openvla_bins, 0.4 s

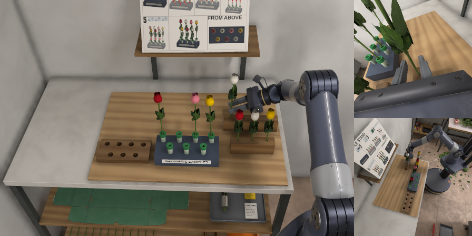R 219 -42 1525, -88 28 38, 7 -72 69, 28. Base. Camera 2014, -5 -69 -72

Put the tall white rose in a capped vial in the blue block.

127 128 128 129 127 129 0 128 128 128
